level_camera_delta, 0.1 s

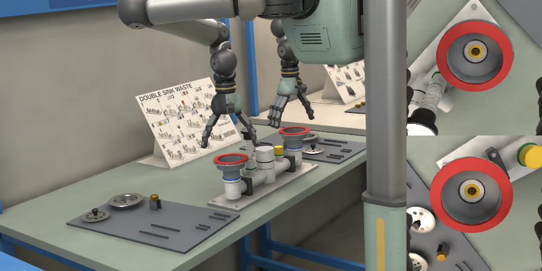R 261 461 1896, 0 100 0, -91 0 -41, 126, tips 0 -76 145, 23 74 147, 0 74 147, -23 74 146. L 38 447 1633, 0 100 0, -100 0 -2, 126, tips 0 75 145, 23 -74 147, 0 -74 147, -23 -74 146. Base. Camera 641, -2 25 97, 100 9 0

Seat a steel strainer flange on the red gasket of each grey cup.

R501497504t500504500i500497500m500497500r500496500 L498494501t500496500i500503499m500503500r500504500 B500500500
